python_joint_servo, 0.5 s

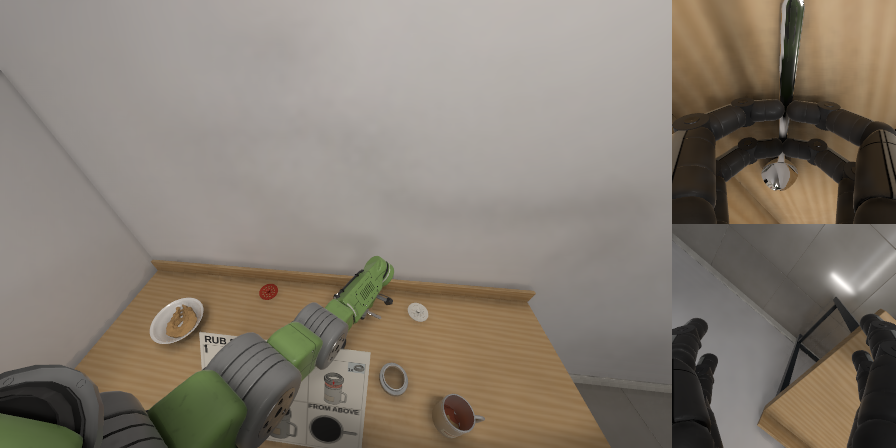R joints 78 63 18 25 145 112 -64, 234 -870 299, 7 -23 -97, -64 74 -22, 126, tips 18 -74 147, 18 74 147, -18 74 147, -18 -74 147. L joints -29 51 -9 36 141 96 165, 581 -32 11, 4 18 -98, -96 29 1, 1, tips 18 9 130, 18 -8 130, -18 -8 130, -18 6 130. Torso joints 844. Base. Head 6 41. Camera 118 4 839, 75 8 -66, 11 -99 0
right.servo_j([1.354, 1.092, 0.307, 0.443, 2.523, 1.946, -1.113])
right.gripper.move(0.126)
right.move_thumb(0.018, -0.074, 0.147)
right.move_index(0.018, 0.074, 0.147)
right.move_middle(-0.018, 0.074, 0.147)
right.move_ring(-0.018, -0.074, 0.147)
left.servo_j([-0.506, 0.891, -0.164, 0.620, 2.460, 1.677, 2.878])
left.gripper.move(0.001)
left.move_thumb(0.018, 0.009, 0.130)
left.move_index(0.018, -0.008, 0.130)
left.move_middle(-0.018, -0.008, 0.130)
left.move_ring(-0.018, 0.006, 0.130)
torso.move(0.844)
base.move(0.000, 0.000, 0.000)
head.move(0.110, 0.715)

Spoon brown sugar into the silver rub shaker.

right.servo_j([1.353, 1.093, 0.305, 0.442, 2.523, 1.945, -1.111])
left.servo_j([-0.503, 0.912, -0.178, 0.583, 2.477, 1.636, 2.898])
left.gripper.move(0.000)
left.move_thumb(0.018, 0.006, 0.128)
left.move_index(0.016, -0.004, 0.128)
left.move_middle(-0.020, -0.005, 0.128)
left.move_ring(-0.018, 0.005, 0.130)
